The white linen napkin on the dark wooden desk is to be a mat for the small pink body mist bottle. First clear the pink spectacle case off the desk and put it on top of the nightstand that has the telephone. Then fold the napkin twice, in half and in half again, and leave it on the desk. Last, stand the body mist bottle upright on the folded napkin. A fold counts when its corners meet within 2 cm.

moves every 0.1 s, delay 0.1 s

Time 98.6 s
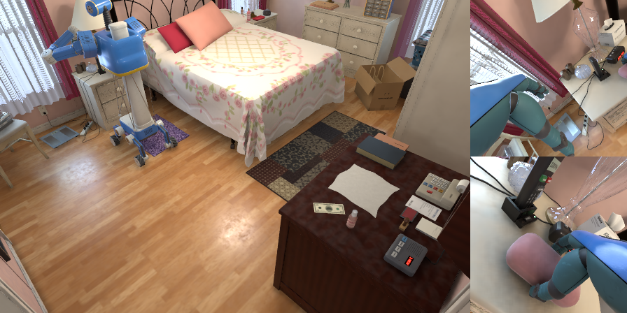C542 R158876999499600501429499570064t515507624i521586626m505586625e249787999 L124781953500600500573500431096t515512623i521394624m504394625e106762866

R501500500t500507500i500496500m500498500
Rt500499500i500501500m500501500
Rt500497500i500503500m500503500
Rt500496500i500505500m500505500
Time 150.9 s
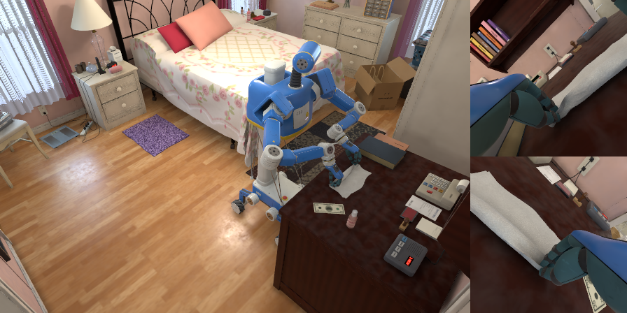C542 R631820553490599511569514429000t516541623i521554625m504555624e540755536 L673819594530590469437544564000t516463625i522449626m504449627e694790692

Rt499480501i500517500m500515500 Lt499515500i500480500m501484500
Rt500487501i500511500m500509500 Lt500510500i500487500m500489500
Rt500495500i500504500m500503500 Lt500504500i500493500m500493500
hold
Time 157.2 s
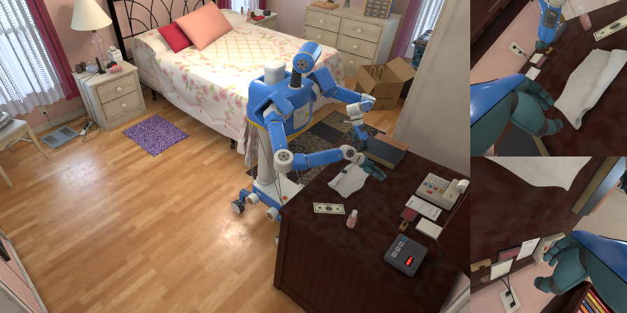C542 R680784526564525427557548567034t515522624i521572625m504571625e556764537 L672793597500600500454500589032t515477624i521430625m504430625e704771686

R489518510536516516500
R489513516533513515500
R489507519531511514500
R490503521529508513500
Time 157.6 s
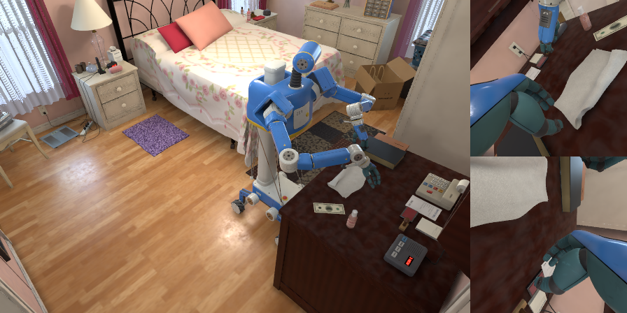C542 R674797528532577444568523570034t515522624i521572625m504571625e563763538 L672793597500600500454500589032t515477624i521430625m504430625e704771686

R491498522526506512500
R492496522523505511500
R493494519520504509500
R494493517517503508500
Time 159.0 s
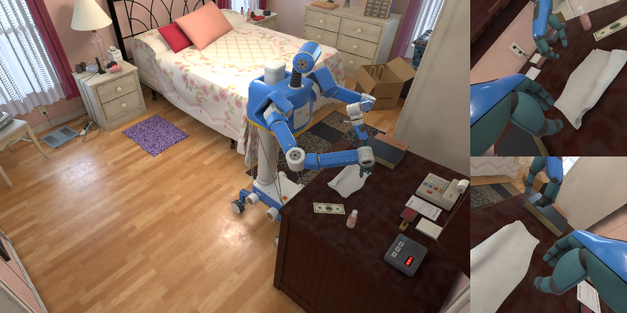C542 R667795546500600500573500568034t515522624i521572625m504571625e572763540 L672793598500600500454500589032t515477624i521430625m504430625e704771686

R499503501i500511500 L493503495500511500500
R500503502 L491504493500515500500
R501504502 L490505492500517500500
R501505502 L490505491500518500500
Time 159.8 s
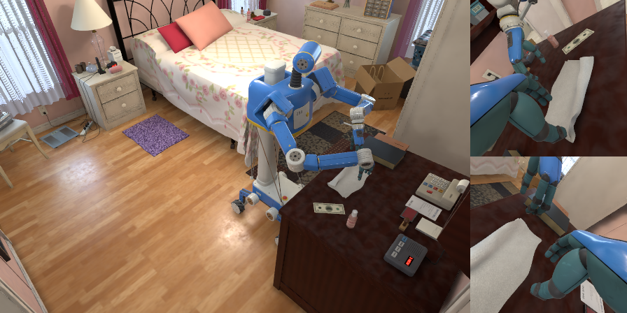C542 R667800547500600500573500568058t515510624i521583625m504583625e572765541 L666797592500600500493500600058t515490624i521417625m504417625e703772686

R501511505e501503501 L489505491500519500500
R501512505 L489506490500519500500
R500512505 L490506490500519500500
R500512506 L490505491500519500500
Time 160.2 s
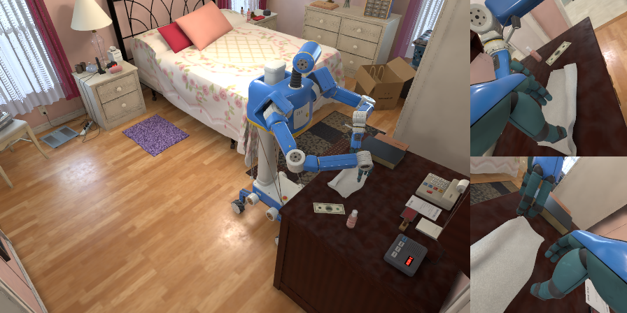C542 R668805549500600500573500568058t515510624i521583625m504583625e572767541 L661800587500600500521500598058t515490624i521417625m504417625e703773683

R500511505 L489505491500519500500
R500509505 L489506491500518500500
R500508504 L490506491499519500500
R499507505 L491506492500519500500
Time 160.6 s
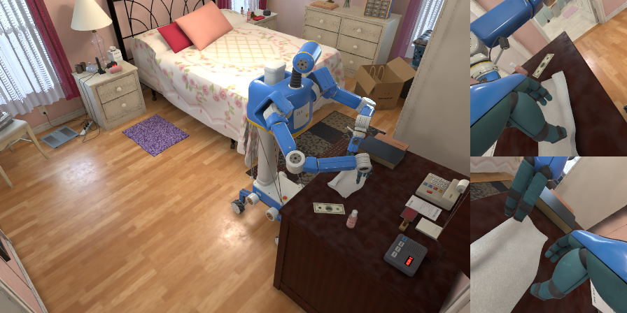C542 R668810551500600500573500568058t515510624i521583625m504583625e572770542 L657803583500600500546500589058t515490624i521417625m504417625e702773677

R499506504 L491506492500519500500
R499505504 L491508491500518500500
R499505503 L490514487500514500500
R499504503 L489519483500509500500
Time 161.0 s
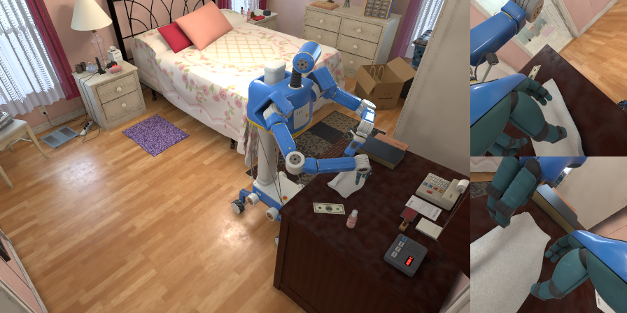C542 R668813552500600500573500568058t515510624i521583625m504583625e572772543 L654806580500600500568500573058t515490624i521417625m504417625e700774671

R500502502 L491519484
R500500502 L494515488
L497508495
L499502499
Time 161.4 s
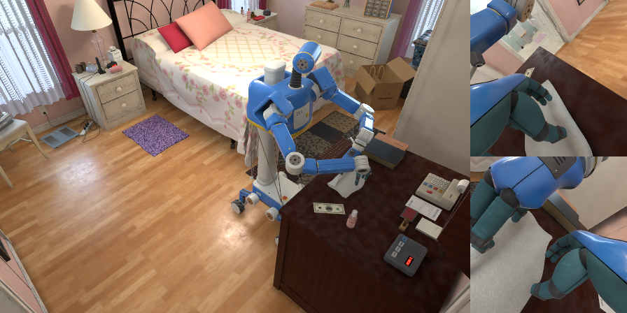C542 R668815553500600500573500568058t515510624i521583625m504583625e572772543 L651814573500600500574500568058t515490624i521417625m504417625e696778664

hold
hold
R499504501 L499504501
R498509502 L499509502
R498513503 L499512502
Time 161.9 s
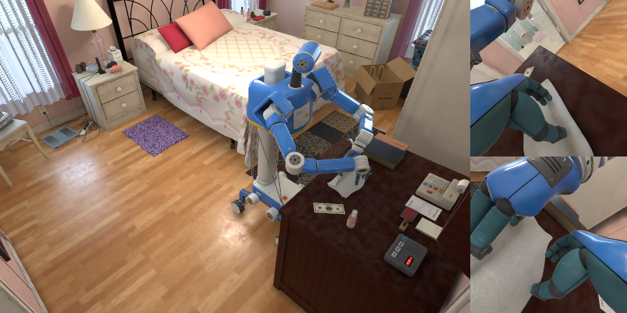C542 R668815553500600500573500568058t515510624i521583625m504583625e572773543 L650815572500600500573500568058t515490624i521417625m504417625e695778664

R499513502 L500513501
R499513502 L500513501
R498510502 L499511501
R499506502 L499507502500501500500
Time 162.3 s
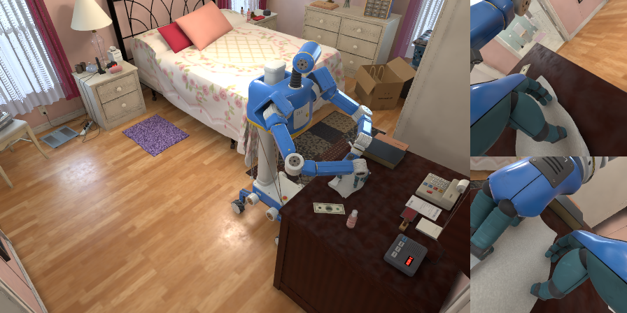C542 R668821554500600500573500568058t515510624i521583625m504583625e571776544 L650821573500600500573500568058t515490624i521417625m504417625e694781665

hold
hold
hold
Rt500506500i500495500m500495500 Lt500494500i500505500m500505500
hold
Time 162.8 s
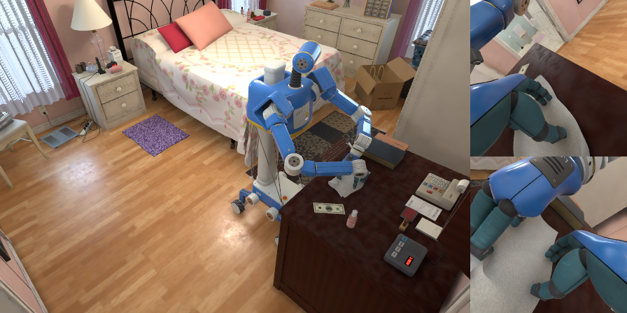C542 R668822554500600500573500568058t515510624i521583625m504583625e571776544 L650822573500600499574501567058t515490624i521417625m504417625e694782665

Li500505500
Rt501504500i500498500m501500500 Li500502500m500500501
Rt501508500i500496500m500499500 Lt501493499i500505500m500501500
Rt501509500i500495500m500498500 Lt501492499i500506500m500502500
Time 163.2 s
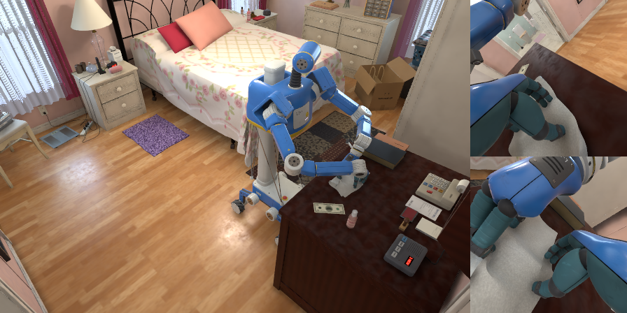C542 R668822554500600500573500568050t515514624i521579625m504579625e571776544 L650822573500600499574500567049t515485624i521420625m504422625e694782665

Rt501508499i500495499 Lt501492499
Rt500507499i500495499m500497500 Lt500494500i500506500m500503500
Rt500504500m500497500 Lt500498500
Rt500501500i500499500 Lm500502500
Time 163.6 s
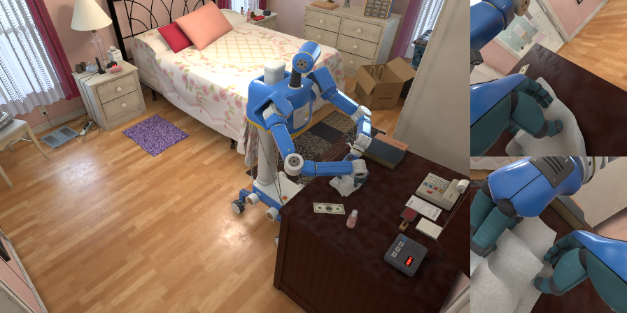C542 R668822554500600500573500568037t515523624i521573625m504576625e571776544 L650822573500600499574501567037t516477624i521424625m504425625e694782665

Lm500502500
Rm500499500 Lt500501500
Rt500502500i500498500m500498500 Lt500498500i500504499m500502500
Rt500505500i500496500m500497500 Lt500495500i500506499m500502500
Lm500502500
Rt500505499i500496500m500497500 Lt500495500i500505500m500502500
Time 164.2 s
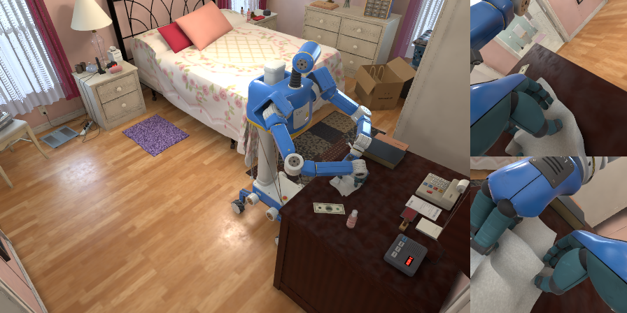C542 R668822554500600500573500568033t515524624i521571625m504573625e571776544 L650822573500600499574501567032t515475624i521427625m504428625e694782665

Rt500505499i500497500m500497500 L501501501t500496499i500505500m500502500
Ri500497500m500497500 Lt500496499m500502500
Rt500503500i500497500 Lt500496499i500505499m500502500
Rt500503500i500497500m500498500 Lm500502500
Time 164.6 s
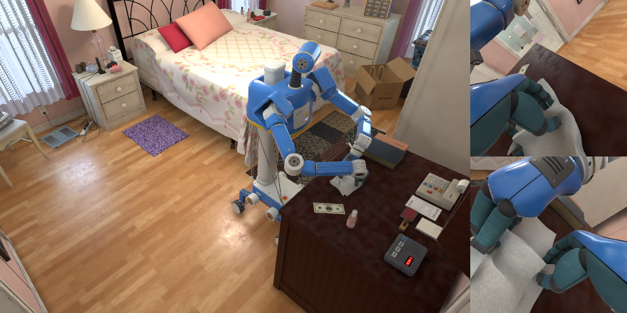C542 R668822554500600500573500568023t515530623i521567625m504569625e571776544 L650822573500600499574501567023t515470623i521432625m504432624e694782665

Ri500497500m500498500
Rt500503500i500497500m500498500 Li500503500m500501500
Ri500497500m500498500 Lt500498500m500501500
Rt500503500i500497500m500498500 Li500503500
Rm500497500 Li500503500m500501500
Rt500503500i500497500 Lt500498500i500503500m500501500
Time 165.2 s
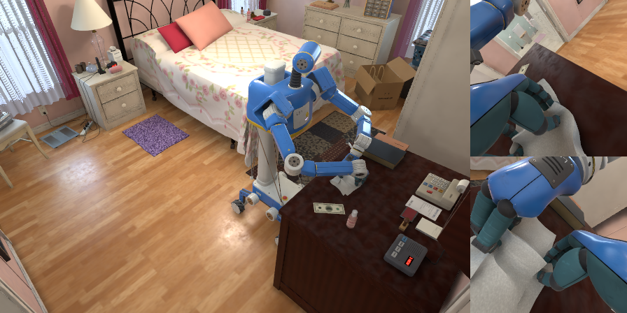C542 R668822554501600500573500568016t516533623i521563625m504566625e571776544 L650822573500600499574501567018t515468623i521434625m504434624e694782665

Rt500503499i500497499m500497499 Li500503500
Ri500497499m500498500 Lt500497499i500504499m500501500
Rt500502499i500497499m500498500 Lm500502500
R499501500
Lt501498500
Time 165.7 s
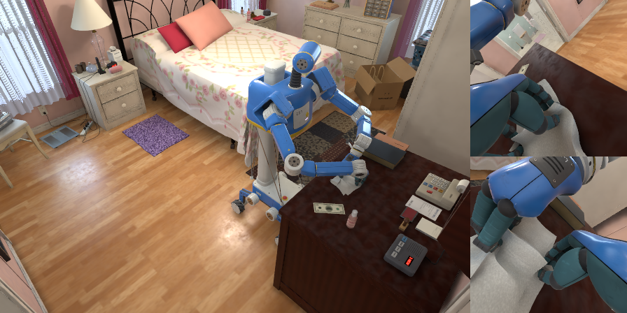C542 R668822554500600500573500568010t516537622i521560624m504562624e571776544 L650822573500600499574501567015t515466623i521436624m504436624e694782665

hold
hold
Lt501498500i500503500
hold
hold
Lt501497499i500503499m500501500
hold
Li500503499
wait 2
Rt500503500i500498500m500499500 Lt501496499i500504499m500501500
Rt500508498i500494499m500497499 Lt501491498i500507499m500502500
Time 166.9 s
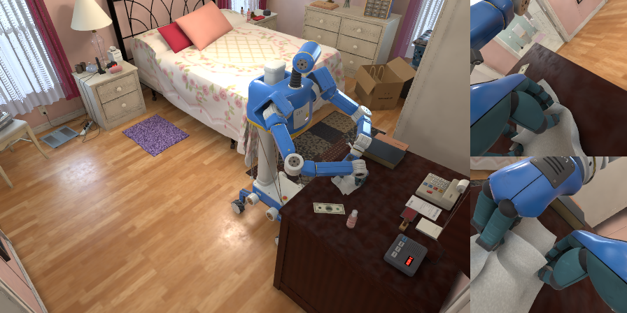C542 R668822554500600500573500568008t516537622i521560624m504561624e571776544 L650822573500600500574500567011t515465623i521438624m504439624e694782665

Rt500509497 Lt501490497i499507498
Rt500508497i500494498m500497499 Lt501490497i499507498m500502500
Rt500506498i500495498m500497499 Li500506498m500502500
Rm500498500
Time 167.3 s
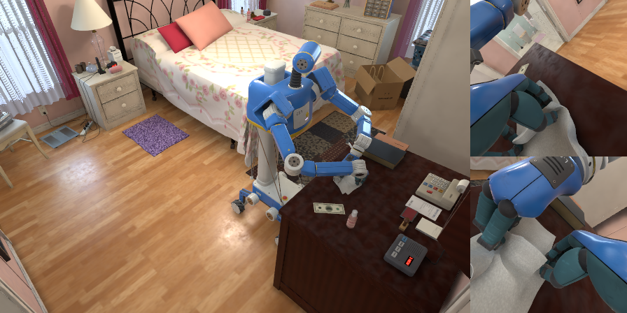C542 R668822554500600500573500568001t516542621i521557624m504559623e571776544 L650822573500600500574500567002t515459621i520442624m504441624e694782665

Lt501494498
Rt500506498i500494498 Lm500502499
Rm500498499 Lt501493498i499506498
R499499500 L500499501
R499493500 L500493501m500502500
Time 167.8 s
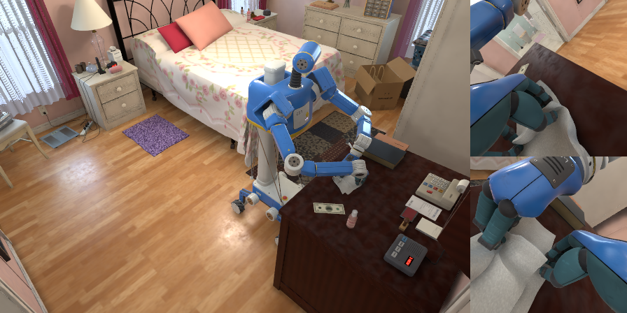C542 R668822554500600500573500568000t516542621i521556624m504558624e571776544 L650822573500600500574500567001t515459621i521442624m504442623e694782665

R499486500 L501486502
R499477500 L501477502
R499474500t501506498 L500475503t501494498i500506498m500503499
R499476500m500498500 L499477502
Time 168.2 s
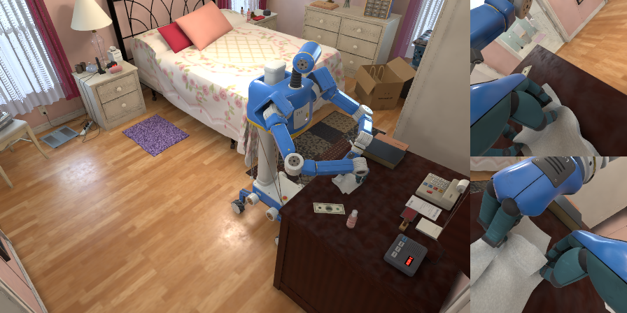C542 R667817553500600500573500568000t516542621i522556624m504558623e571775543 L651816573500600500574500567000t515458621i521443624m504442624e695780665

R499484501 L499484502
R499492500 L500492501t501493498
Rt501507498i499494498m500498499
Li500507498
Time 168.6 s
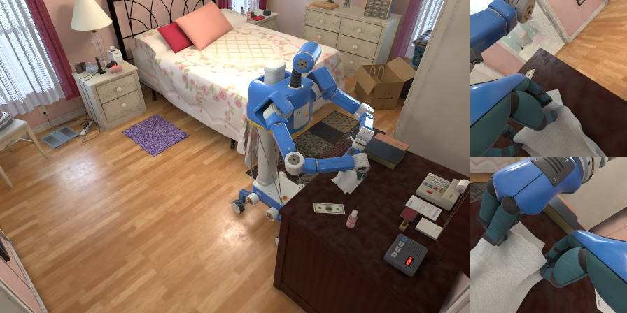C542 R667811553500600500573500568000t516542621i522556624m504557624e571772542 L650811574500600500574500567000t515458622i521443624m504442624e696777664

Rm500497499 Lm500503499
Ri499493498
Lt501492497
R500498501t501508497 Li499508498m500504499
R500493501 L499493501e502494498
R499485500i500493497m501497499 L499485500
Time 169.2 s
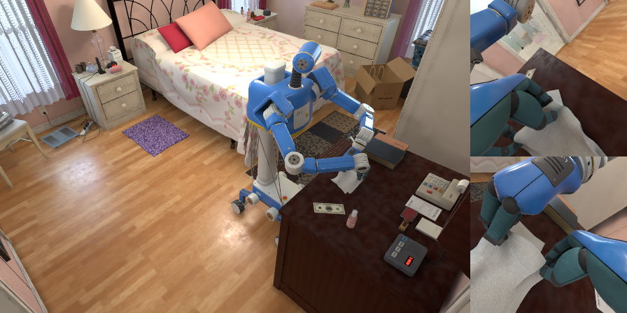C542 R667811553500600500573500568000t516542622i521556624m504557624e571772542 L651811573500600500574500567000t516458622i521443624m504443624e696777664

R497473499500501501500e501485495 L497473499t501491497
R496464498499501502500e502479494 L495464498499500502500t501490497i500508497m500504499
R494459496496500504500 L493459496496500504500
R492459494494500506500 L491459494494500507500
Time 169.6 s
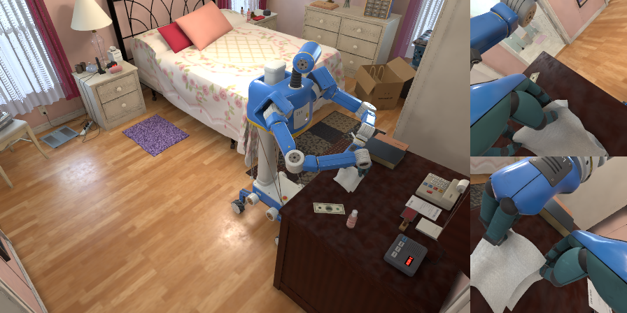C542 R667802552499600499574501567000t516542622i521556624m505557624e571766541 L650802573499600499574501567000t515458622i521444625m504444625e697772662

R490463492492500509500 L490464493491500509500i499509497
R489469492490500511500 L489470491490500511500t501489496m501505498
R490478492489500513500 L490479492489500512500
R491484493488500513500 L491485493488500513500
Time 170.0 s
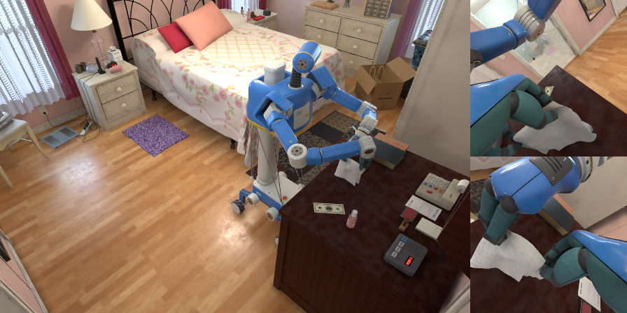C542 R663789549490599491573514567000t516542622i521556624m505557624e574755539 L646789570489599490573514567000t516458623i521444625m504444625e697771661

R493489495490500511500 L493491495490500511500
R494492496492500508500 L494494496492500508500i499510496
R496496498496500505500 L496496498495500504500
L498498499498500502500
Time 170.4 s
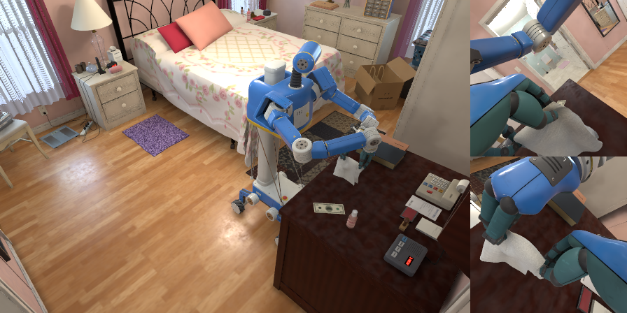C542 R659783545473593475569537563000t516542622i521556624m505557624e578748539 L642783566473593475569537563000t516458623i521444625m505444625e695778663

L499498500
hold
hold
hold
